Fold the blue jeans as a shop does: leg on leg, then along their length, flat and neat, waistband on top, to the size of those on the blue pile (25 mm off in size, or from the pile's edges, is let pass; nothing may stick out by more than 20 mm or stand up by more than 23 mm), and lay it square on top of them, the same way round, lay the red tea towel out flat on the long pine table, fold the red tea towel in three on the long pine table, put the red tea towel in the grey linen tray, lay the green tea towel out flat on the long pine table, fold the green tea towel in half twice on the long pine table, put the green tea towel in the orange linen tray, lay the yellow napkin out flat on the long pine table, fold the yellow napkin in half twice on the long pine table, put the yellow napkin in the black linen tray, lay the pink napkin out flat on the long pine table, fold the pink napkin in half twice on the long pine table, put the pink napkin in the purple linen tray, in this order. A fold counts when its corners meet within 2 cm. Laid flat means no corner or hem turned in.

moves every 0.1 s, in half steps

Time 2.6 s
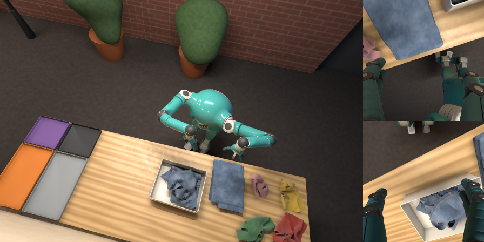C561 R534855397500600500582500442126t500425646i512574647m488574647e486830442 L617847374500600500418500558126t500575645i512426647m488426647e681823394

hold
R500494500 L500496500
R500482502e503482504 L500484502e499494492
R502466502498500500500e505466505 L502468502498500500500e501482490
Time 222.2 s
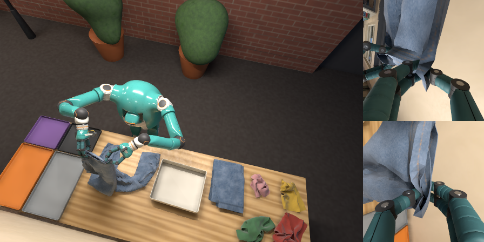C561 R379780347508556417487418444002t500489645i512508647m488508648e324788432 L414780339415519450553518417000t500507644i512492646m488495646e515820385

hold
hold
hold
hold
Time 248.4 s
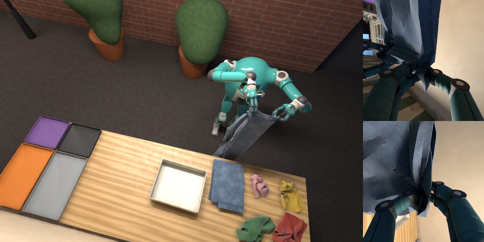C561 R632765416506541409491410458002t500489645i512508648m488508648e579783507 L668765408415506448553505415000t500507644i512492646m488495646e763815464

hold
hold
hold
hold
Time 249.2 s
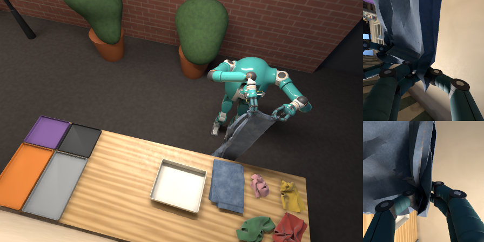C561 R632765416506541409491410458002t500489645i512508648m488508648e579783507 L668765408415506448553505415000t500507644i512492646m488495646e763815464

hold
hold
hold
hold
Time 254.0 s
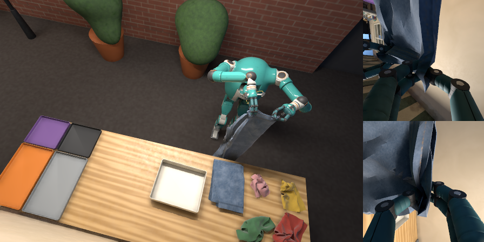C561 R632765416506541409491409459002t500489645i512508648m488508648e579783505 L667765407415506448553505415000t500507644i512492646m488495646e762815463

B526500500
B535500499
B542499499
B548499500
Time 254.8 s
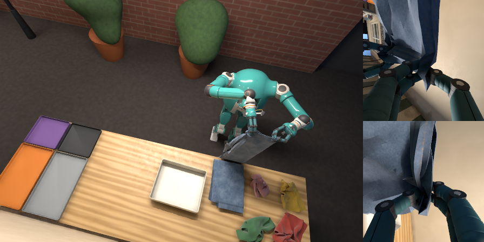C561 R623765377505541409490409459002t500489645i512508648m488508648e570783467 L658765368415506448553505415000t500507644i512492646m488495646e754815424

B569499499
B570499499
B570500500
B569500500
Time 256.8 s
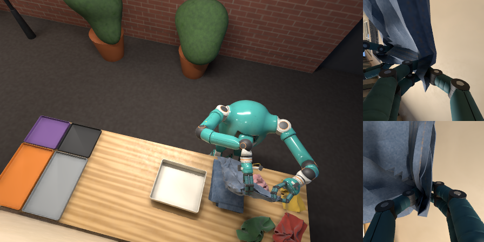C561 R604765296505541409490410459002t500489645i512508648m488508648e552783387 L639765287415506448552505415000t500507644i512492646m488495646e735815343

hold
hold
R500500500500500500500 L500500500
hold
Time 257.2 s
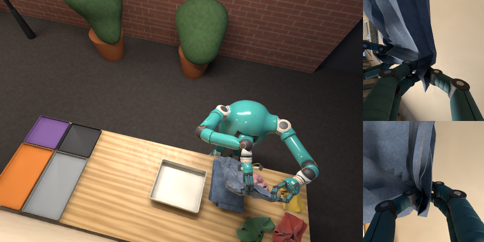C561 R604765296505541409490410458002t500489645i512508648m488508648e552783387 L639765288415506448552505415000t500507644i512492646m488495646e735815343

hold
Ri500478488
hold
hold
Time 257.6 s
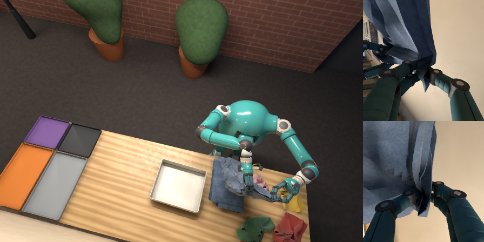C561 R604766296505541409490410458002t500489645i512508648m488508648e552783387 L639765287415506448552505415000t500507644i512492646m488495646e735815343

E500506
E500527
E500557
E500582
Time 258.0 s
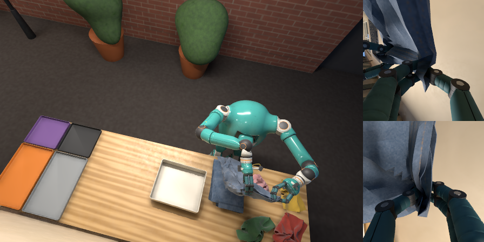C561 R604766296505541409490410458002t500489645i512508648m488508648e552783387 L639766287415506448552505415000t500507644i512492646m488495646e735815343

E500589
E500574
hold
hold
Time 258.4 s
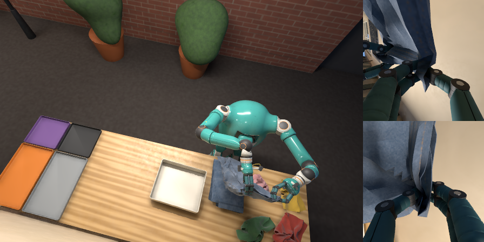C561 R604766296505541409490410458002t500489645i512508648m488508648e552783387 L639766287415506448552505415000t500507644i512492646m488495646e735815343

hold
hold
hold
hold
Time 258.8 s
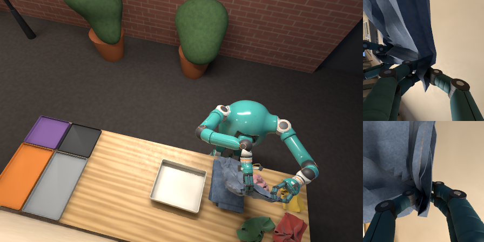C561 R604766296505541409490410458002t500489645i512508648m488508648e552783387 L639766287415506448552505415000t500507644i512492646m488495646e735815343

hold
hold
hold
hold
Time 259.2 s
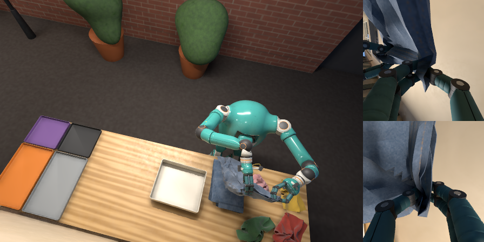C561 R604766296505541409490410458002t500489645i512508648m488508648e552783387 L639766287415506448552505415000t500507644i512492646m488495646e735815343

hold
hold
hold
hold
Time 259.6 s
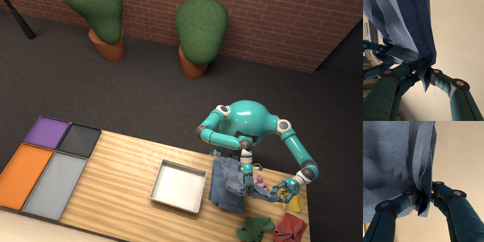C561 R604766296505541409490410458002t500489645i512508648m488508648e552783387 L639766287415506448552505415000t500507644i512492646m488495646e735815343

hold
hold
hold
hold
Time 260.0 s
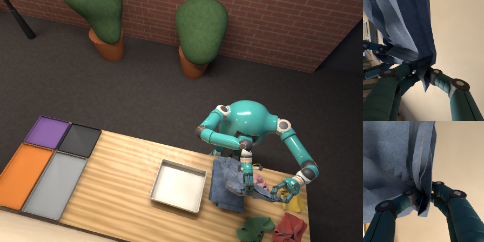C561 R604766296505541409490410458002t500489645i512508648m488508648e552783387 L639765287415506448552505415000t500507644i512492646m488495646e735815343

hold
hold
R499492496496500501500 L501492496498500500500
R498486490492500502500 L500484490496500501500
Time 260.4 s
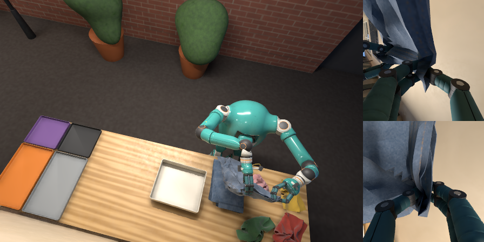C561 R604765296505541409490409459002t500489645i512508648m488508648e552783387 L639765287415506448552505415000t500507644i512492646m488495646e734815343

R496476480488500503500 L496474482494500501500
R494468473486500503500 L495466477492500502500
R495460468482500504500 L493458469488498503500
R494454464477500505500 L492452465487498505500
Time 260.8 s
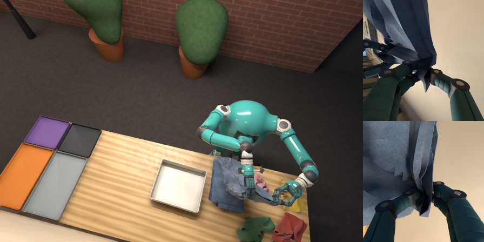C561 R603759290504532405492406468002t500489644i512508648m488508648e554782386 L638758282415502448552500415000t500507644i512492646m488496646e730812342

R494448466475498506500 L492450467487500505500
R493448471477498505500 L493452471487500505500
R494446473477500505500 L495450477486498503500
R496446474477500505500 L495448479486498503500
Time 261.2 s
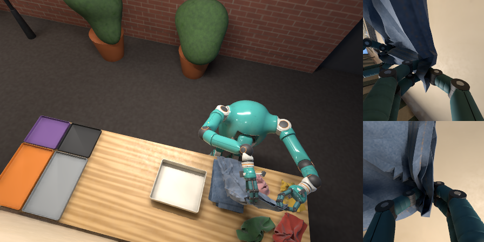C561 R602748283503516401496401484002t500490644i512508648m488509648e557781385 L636748275415494448552494415000t500507644i512492646m488496646e722806341

R497446478477500505500 L496446480487498505500
R498448482477500505500 L496448482487498505500
R499446486477500505500 L497448486486498503500
R499444488477500505500 L498446490484500504500
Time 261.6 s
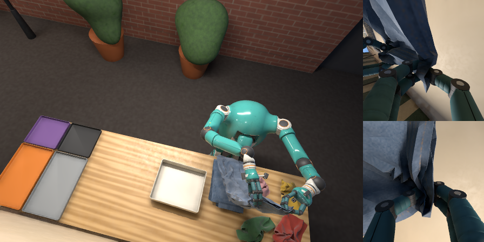C561 R601736279503500400500400500002t500490644i512508648m488509648e560780383 L635736271415487448553486416000t500507644i512492646m488496646e715799342

R498444490477500505500 L498444492483500506500
R496444493477500505500 L498444490483500506500
R499440494477500505500 L498442490482498504500
R499438494477500505500 L501440494482498504500
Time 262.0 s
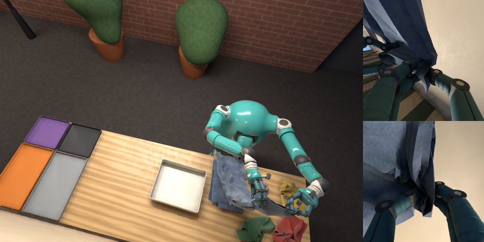C561 R601723277503484401504401516001t500490644i512509648m488509649e564778383 L635724269416478451553478418000t500507644i512492646m488496646e707791344

R497444497480500504500 L500446498484500504500
R498454500484498504500 L498456498486500503500
R498466502486500503500 L498466498491498504500
R498478500490500502500 L500474500493498504500
